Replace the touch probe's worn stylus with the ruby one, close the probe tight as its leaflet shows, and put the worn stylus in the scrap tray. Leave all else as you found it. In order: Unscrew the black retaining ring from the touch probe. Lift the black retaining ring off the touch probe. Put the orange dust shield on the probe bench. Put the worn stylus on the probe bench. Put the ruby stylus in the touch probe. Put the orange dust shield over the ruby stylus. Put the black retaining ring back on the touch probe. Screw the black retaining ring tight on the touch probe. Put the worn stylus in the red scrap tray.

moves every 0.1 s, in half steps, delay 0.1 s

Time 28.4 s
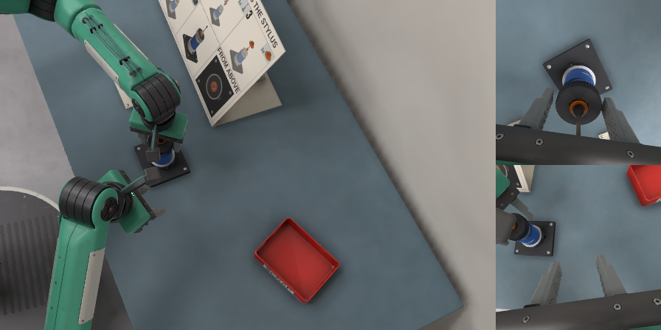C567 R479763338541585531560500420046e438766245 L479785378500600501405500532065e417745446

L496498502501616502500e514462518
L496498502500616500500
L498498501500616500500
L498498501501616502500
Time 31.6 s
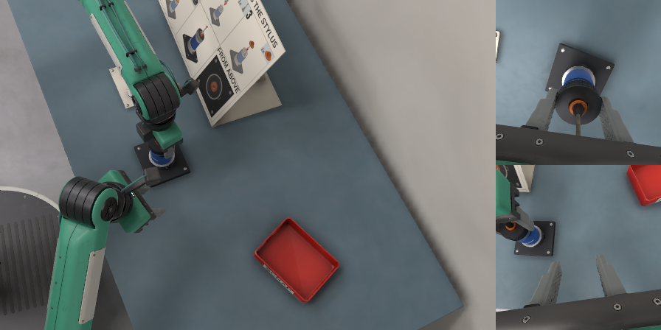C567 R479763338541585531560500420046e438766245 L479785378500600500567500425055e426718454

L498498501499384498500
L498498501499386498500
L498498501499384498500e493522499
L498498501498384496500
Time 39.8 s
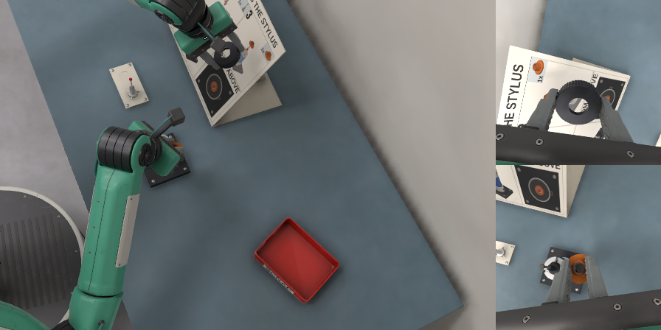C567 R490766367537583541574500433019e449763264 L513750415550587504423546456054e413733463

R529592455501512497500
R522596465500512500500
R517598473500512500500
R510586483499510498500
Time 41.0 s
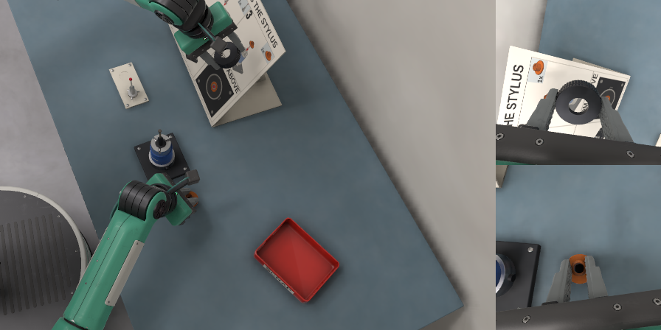C567 R499803355543583535563500423019e434772253 L513750415550587504423546456054e413732463

R497496499500500500500
hold
hold
hold
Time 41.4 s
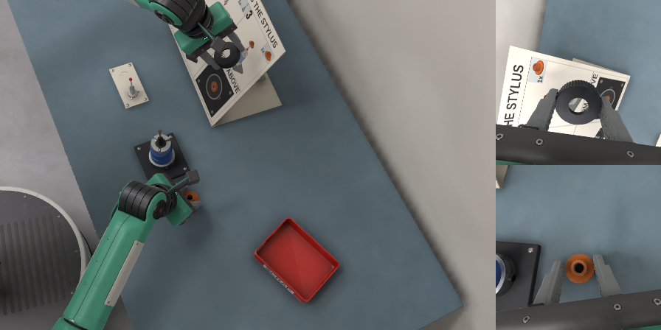C567 R499803355544583536564500423040e434772253 L513750415550587504423546456054e413732463

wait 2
R488482492
R479462487500498500500
R468440496500494500500
R457426512500490500504
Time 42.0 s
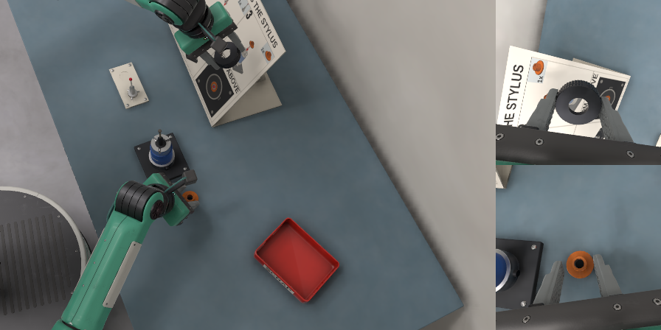C567 R497800354543583536564500423040e434771251 L514751415550587504423546456054e413732463

R450416526500488500500
R449414535500486500500
R448414542500486500500
R449416543498486501500
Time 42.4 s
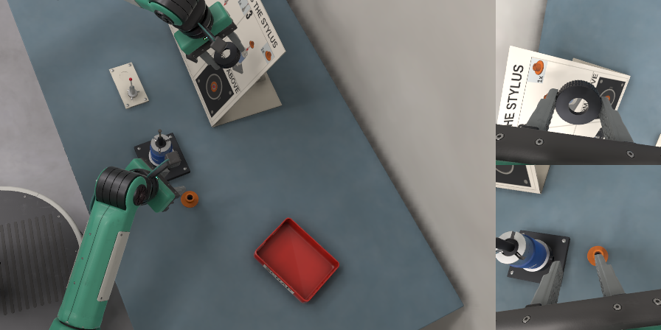C567 R487784358540582540570500429044e438769253 L513750415550587504423546456054e413732463

R451420547498486501500
R454428546500488500500
R466450538500490500500
R480476530500494500500
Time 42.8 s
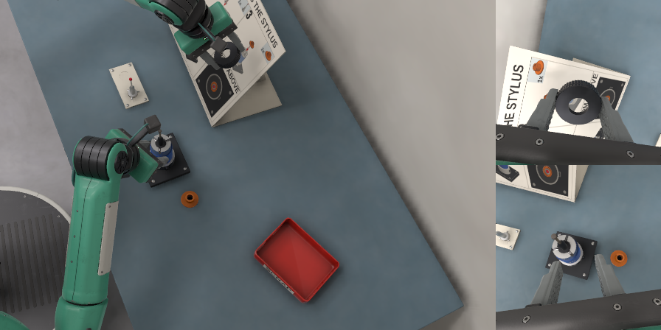C567 R477767368536583543577500436044e446766264 L513750415550587504423546456054e413732463

R496500521
R504514514
R505512507
R499504503
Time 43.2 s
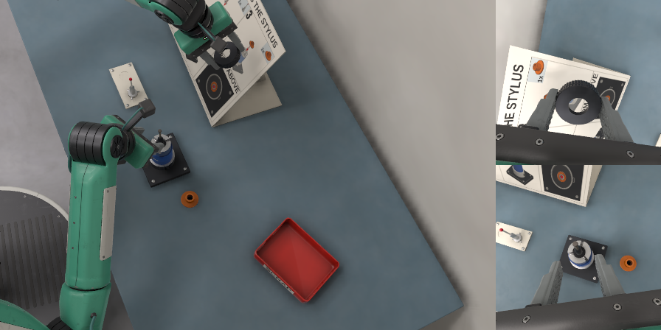C567 R476766373535583544578499438044e447766269 L513750415550587504423546456054e413732463

R497500499
R497498499500498500500
R499498498
R499498498500500500500
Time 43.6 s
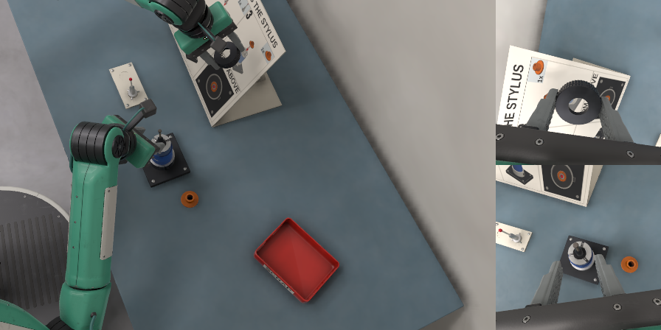C567 R476767373535583544579500438044e447766269 L513750415550587504423546456054e413732463

R500502500
R504516509
R512534517e489512511
R516542522
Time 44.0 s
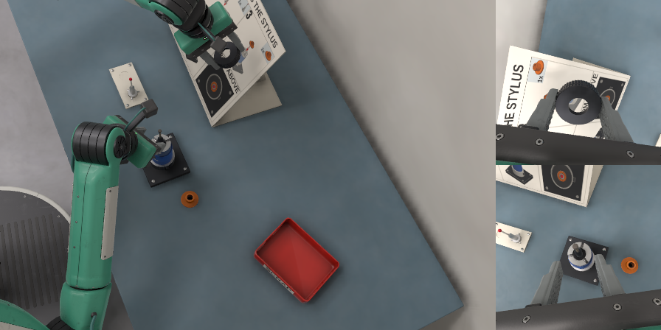C567 R477768374535583544579500438044e447766269 L513750415550587504423546456054e413732463

R516540522
R512530517
R505520511
R502510506
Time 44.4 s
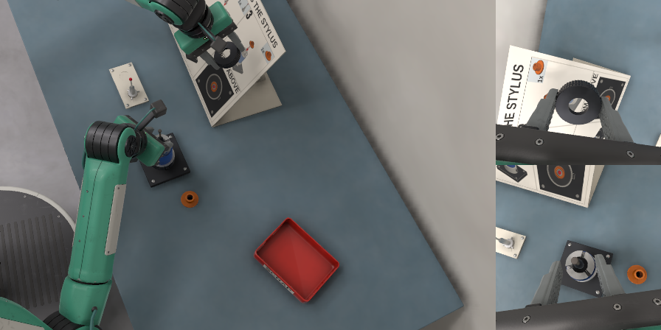C567 R480777378535583544579500438044e445769271 L513751415550587504423546456054e413733463

R501506502500500500463
hold
R500502500
hold
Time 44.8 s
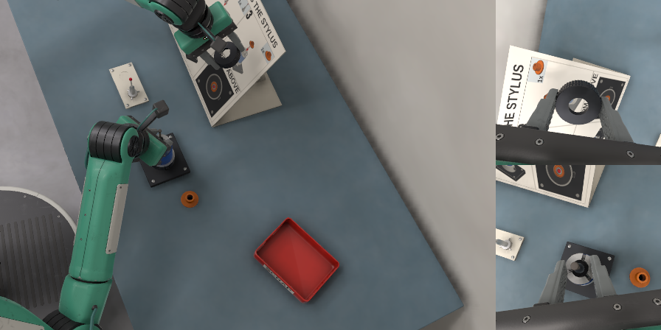C567 R481778379535583544579500438021e445769271 L513750415550587504423546456054e413733463

hold
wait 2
R497486499500500500504
R497472497
R487466486
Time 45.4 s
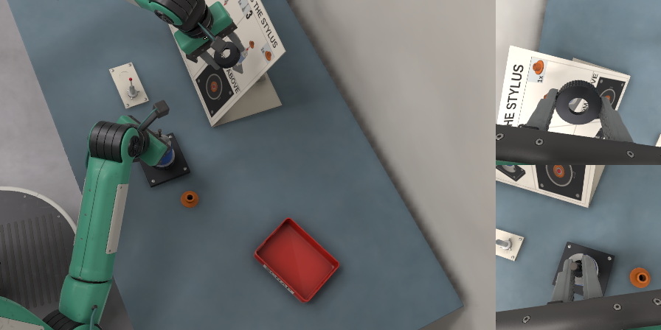C567 R481778379534583544579500438011e445769272 L513751415550587504423546456054e413733463

R472474471
R453492451
R438512437
R438540435500502500500
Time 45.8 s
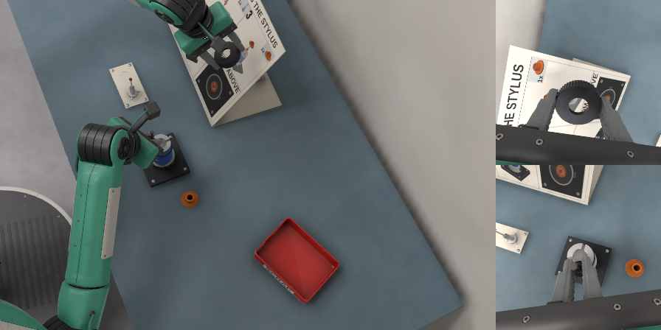C567 R476773374535583544579500438011e444769267 L513751415550587504423546456054e413733463

R445560443
R458578457
R470584469
R482578484
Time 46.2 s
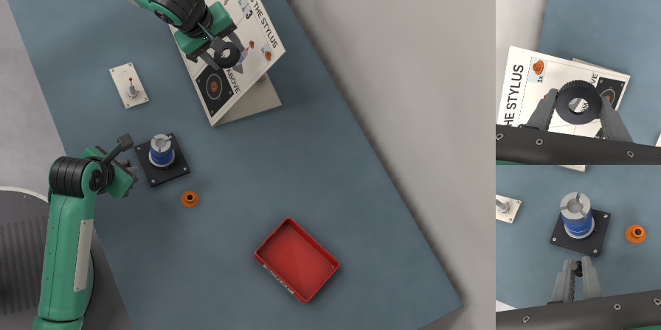C567 R465785362535583543578500437011e434773253 L513750415550587504423546456054e413733463

R492560492
R497540497
R497526499
R497514499
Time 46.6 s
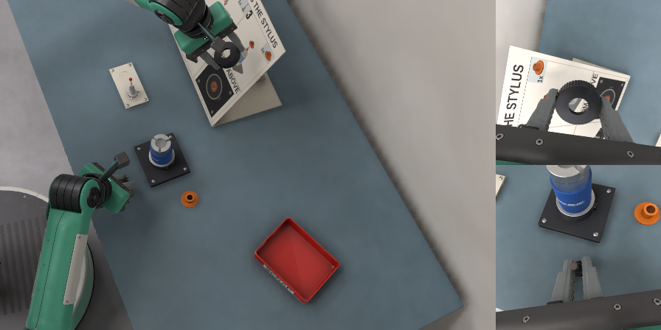C567 R463798360535583543578499437011e427775247 L513750415550587504423546456054e413733463

R498508501
R498504501
R498502501500500500529
hold
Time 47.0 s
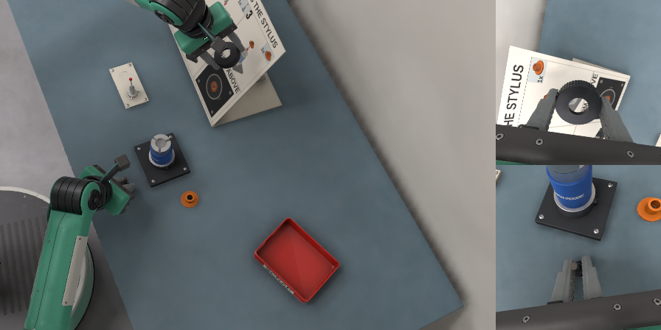C567 R463801360535583543578499437011e426775247 L513750415550587504423546456054e413733463

R497496499
hold
hold
hold
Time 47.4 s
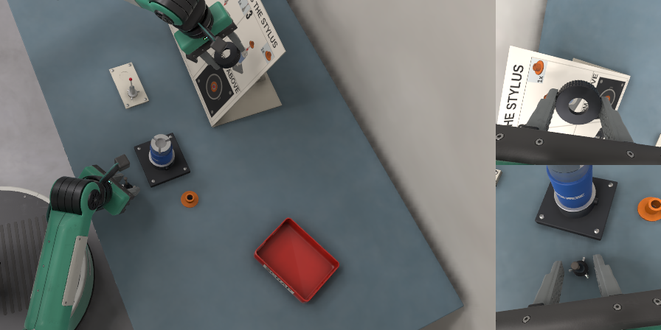C567 R463801360535583543578500437040e426775247 L513750415550587504423546456054e413733463

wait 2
R491480489
R482458479
R475444472
R473438477
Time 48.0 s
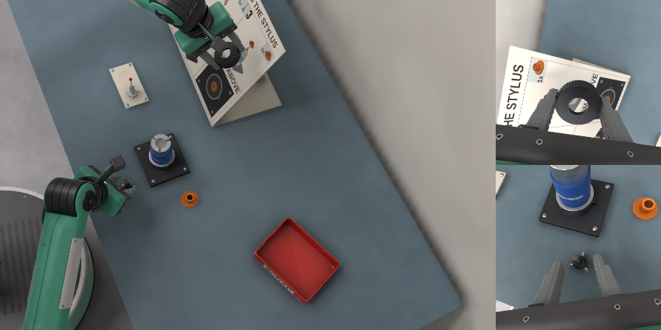C567 R461796357535583543578500437040e426774245 L513750415550587504423546456054e413733463

R474434511500496500500
R481436552502494499506
R485446587502492499500
R488460605500490500500
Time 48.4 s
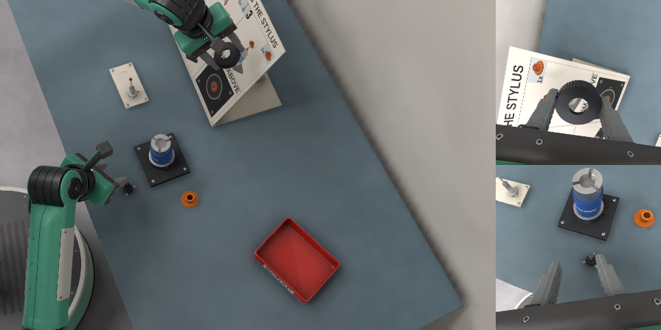C567 R456783362534582545580500440046e430774250 L513750415550587504423546456054e413733463

R489472613500490500500
R492482614502490499500
R492492614502490499500
R494500613502490499500e536474595
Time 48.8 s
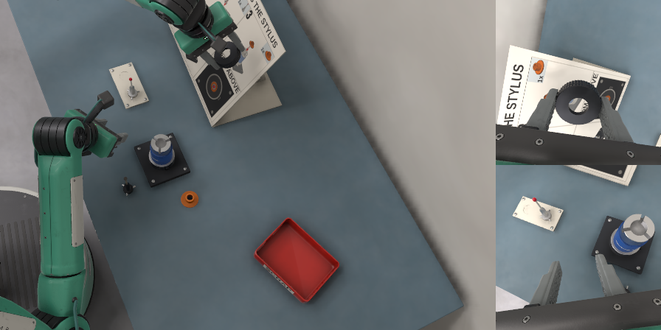C567 R455778386531582548584500446046e437775274 L513750415550587504423546456054e413733463

R494510605502492499500e534472581
R495518591502492499500e518480568
R494520563502494499500e515482546
R494514537e523476523
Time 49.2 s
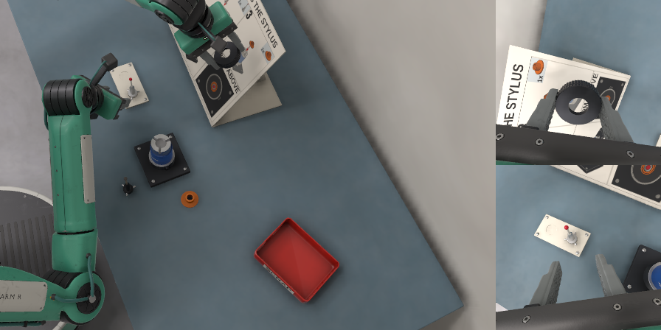C567 R454781407528582550587500451046e442771293 L514751415550587504423546456054e413733463

R497508514e519482505
Re509494501
hold
hold
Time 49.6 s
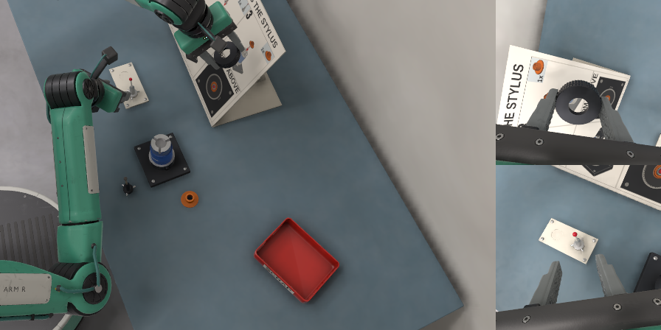C567 R453782410528582550587500451046e445768296 L513751415550587504423546456054e413733463

hold
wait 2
R500498496
hold
hold
